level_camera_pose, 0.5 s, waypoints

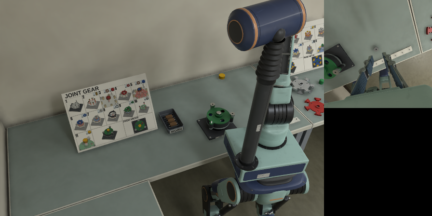R 520 1085 1251, 0 100 1, 98 0 17, 34. Base. Camera 1224, -2 67 74, 100 2 0
R630771563500600501598500517034 B500500500

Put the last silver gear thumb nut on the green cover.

R630771563500600501598500518034 B508446500
